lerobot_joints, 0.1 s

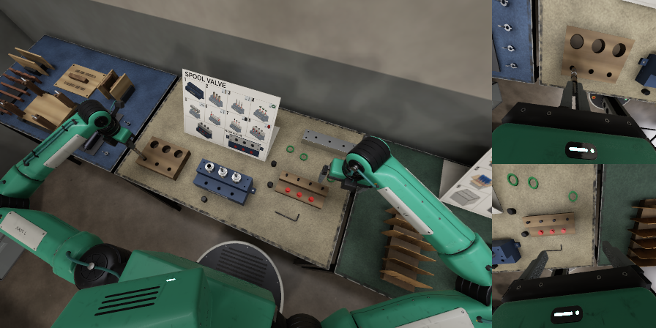R joints 101 59 -86 116 -79 99 -122, 504 -280 233, 0 0 -100, 0 -100 0, 110. L joints 83 87 -76 113 92 -97 21, 453 504 174, 0 0 -100, -10 -100 0, 7. Torso joints 595. Base. Camera 209 -113 942, 36 18 -92, 31 -95 -7
{"right_j1.pos": 100.8, "right_j2.pos": 58.6, "right_j3.pos": -86.1, "right_j4.pos": 115.8, "right_j5.pos": -79.4, "right_j6.pos": 99.1, "right_j7.pos": -121.8, "right_grip.pos": 100, "left_j1.pos": 83.5, "left_j2.pos": 86.8, "left_j3.pos": -75.6, "left_j4.pos": 113.3, "left_j5.pos": 92.4, "left_j6.pos": -97.2, "left_j7.pos": 21.0, "left_grip.pos": 7, "t1.pos": 595.4, "forward.pos": 0.0, "left.pos": 0.0, "turn_left.pos": 0.0}

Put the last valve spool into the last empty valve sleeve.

{"right_j1.pos": 100.7, "right_j2.pos": 58.7, "right_j3.pos": -86.1, "right_j4.pos": 115.8, "right_j5.pos": -79.5, "right_j6.pos": 98.9, "right_j7.pos": -121.8, "right_grip.pos": 100, "left_j1.pos": 88.6, "left_j2.pos": 83.9, "left_j3.pos": -79.5, "left_j4.pos": 116.1, "left_j5.pos": 93.4, "left_j6.pos": -98.2, "left_j7.pos": 26.9, "left_grip.pos": 0, "t1.pos": 596.5, "forward.pos": 0.0, "left.pos": 0.1, "turn_left.pos": 0.0}
